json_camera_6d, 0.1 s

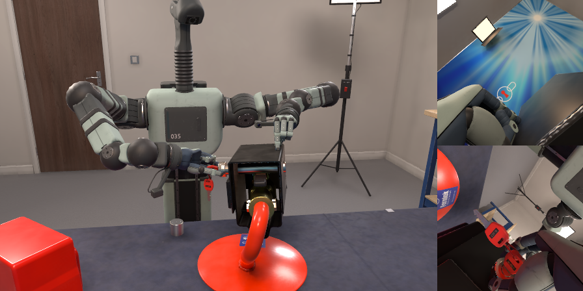R 5 65 892, 96 27 -12, 16 -12 98, 29, tips 13 17 104, 21 56 105, 5 60 105, -9 36 47. L 146 5 863, -17 87 -46, 16 48 86, 0, tips 17 -37 68, 14 -42 105, 5 -37 62, -9 -34 56. Camera 565, 0 -95 -30
{"right": {"position": [0.005, 0.065, 0.892], "rotation": [-0.245, 0.956, 0.159, 0.161, -0.122, 0.979], "gripper": 0.029, "thumb": [0.013, 0.017, 0.104], "index": [0.021, 0.056, 0.105], "middle": [0.005, 0.060, 0.105], "ring": [-0.009, 0.036, 0.047]}, "left": {"position": [0.146, 0.005, 0.863], "rotation": [-0.973, -0.070, 0.218, 0.159, 0.483, 0.861], "gripper": 0.000, "thumb": [0.017, -0.037, 0.068], "index": [0.014, -0.042, 0.105], "middle": [0.005, -0.037, 0.062], "ring": [-0.009, -0.034, 0.056]}}

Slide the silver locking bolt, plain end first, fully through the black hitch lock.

{"right": {"position": [0.007, 0.066, 0.891], "rotation": [-0.247, 0.956, 0.162, 0.162, -0.124, 0.979], "gripper": 0.014, "thumb": [0.015, 0.042, 0.097], "index": [0.019, 0.045, 0.102], "middle": [0.005, 0.048, 0.101], "ring": [-0.009, 0.036, 0.047]}, "left": {"position": [0.148, 0.013, 0.863], "rotation": [-0.974, -0.069, 0.217, 0.160, 0.470, 0.868], "gripper": 0.000, "thumb": [0.018, -0.037, 0.068], "index": [0.011, -0.042, 0.104], "middle": [0.005, -0.037, 0.062], "ring": [-0.009, -0.034, 0.056]}}
